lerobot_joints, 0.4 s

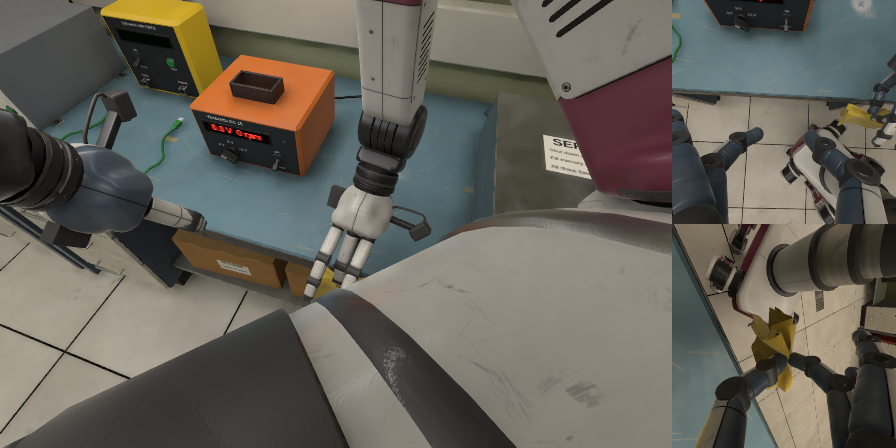R joints 135 -9 -7 128 -121 46 -4, 313 -142 59, -34 46 -82, -49 66 58, 0, tips 0 -6 145, 23 80 145, 0 12 146, -23 78 145. L joints 111 39 81 133 82 65 -39, 427 46 192, 30 -32 -90, -72 -69 1, 45, tips 0 32 145, 23 -103 129, 0 -31 147, -23 -100 131. Torso joints 233. Camera 125 -33 505, 52 -26 -82, -45 -89 0
{"right_j1.pos": 134.7, "right_j2.pos": -8.8, "right_j3.pos": -6.9, "right_j4.pos": 128.0, "right_j5.pos": -121.0, "right_j6.pos": 46.4, "right_j7.pos": -4.2, "right_grip.pos": 0, "right_thumb_x.pos": 0.0, "right_thumb_y.pos": -5.7, "right_thumb_z.pos": 144.6, "right_index_x.pos": 23.0, "right_index_y.pos": 79.8, "right_index_z.pos": 144.7, "right_middle_x.pos": 0.0, "right_middle_y.pos": 11.7, "right_middle_z.pos": 146.4, "right_ring_x.pos": -23.0, "right_ring_y.pos": 77.7, "right_ring_z.pos": 145.0, "left_j1.pos": 110.8, "left_j2.pos": 39.4, "left_j3.pos": 81.0, "left_j4.pos": 132.7, "left_j5.pos": 82.0, "left_j6.pos": 64.9, "left_j7.pos": -39.1, "left_grip.pos": 35, "left_thumb_x.pos": 0.0, "left_thumb_y.pos": 31.7, "left_thumb_z.pos": 145.4, "left_index_x.pos": 23.0, "left_index_y.pos": -102.7, "left_index_z.pos": 129.2, "left_middle_x.pos": 0.0, "left_middle_y.pos": -30.6, "left_middle_z.pos": 146.9, "left_ring_x.pos": -23.0, "left_ring_y.pos": -100.5, "left_ring_z.pos": 131.1, "t1.pos": 232.8}

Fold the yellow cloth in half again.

{"right_j1.pos": 130.4, "right_j2.pos": -6.9, "right_j3.pos": -10.3, "right_j4.pos": 123.1, "right_j5.pos": -123.2, "right_j6.pos": 47.9, "right_j7.pos": -5.0, "right_grip.pos": 0, "right_thumb_x.pos": 0.0, "right_thumb_y.pos": 1.9, "right_thumb_z.pos": 141.4, "right_index_x.pos": 23.0, "right_index_y.pos": 79.6, "right_index_z.pos": 144.8, "right_middle_x.pos": 0.0, "right_middle_y.pos": -1.2, "right_middle_z.pos": 141.2, "right_ring_x.pos": -23.0, "right_ring_y.pos": 78.1, "right_ring_z.pos": 145.3, "left_j1.pos": 110.9, "left_j2.pos": 39.4, "left_j3.pos": 81.0, "left_j4.pos": 132.8, "left_j5.pos": 82.0, "left_j6.pos": 64.9, "left_j7.pos": -39.1, "left_grip.pos": 36, "left_thumb_x.pos": 0.0, "left_thumb_y.pos": 32.2, "left_thumb_z.pos": 145.2, "left_index_x.pos": 23.0, "left_index_y.pos": -102.2, "left_index_z.pos": 129.8, "left_middle_x.pos": 0.0, "left_middle_y.pos": -31.4, "left_middle_z.pos": 146.8, "left_ring_x.pos": -23.0, "left_ring_y.pos": -103.3, "left_ring_z.pos": 128.3, "t1.pos": 232.8}
